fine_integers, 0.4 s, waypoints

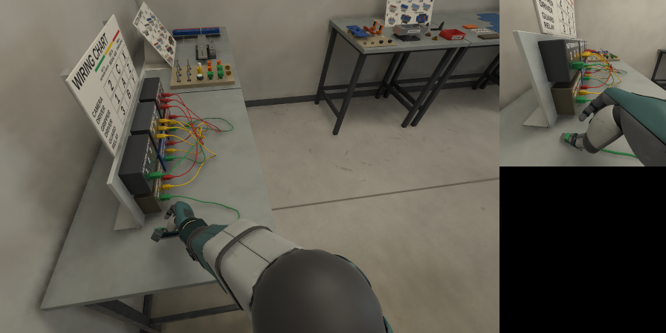R -10 646 71, -54 45 -71, 64 77 0, 16, tips 15 25 124, 16 69 125, 7 44 74. Base. Head 53 49. Camera -14 235 698, 40 52 -75, 79 -61 0
-1044,64642,7099,-8169,-22486,-3354,1622,1540,2525,12419,1560,6901,12499,660,4392,7392,0,0,0,9184,8492

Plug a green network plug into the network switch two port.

-968,64653,7081,-8254,-22458,-3288,1654,1593,2512,12419,1550,6874,12497,655,4409,7358,-6375,248,-809,9180,8490
